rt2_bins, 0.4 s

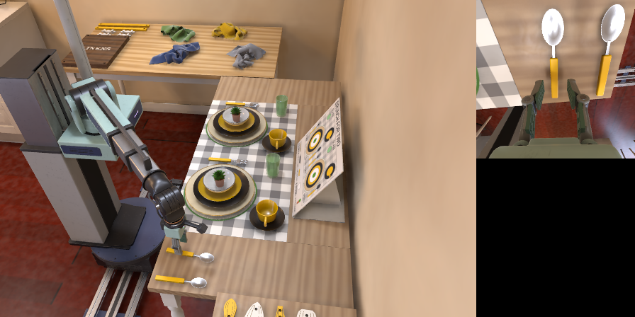R 502 -476 59, 0 0 -100, -8 -100 0, 40. Camera 855 -1214 1181, -13 72 -68, 99 14 -4

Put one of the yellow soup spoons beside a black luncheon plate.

0 127 130 104 128 128 126 149
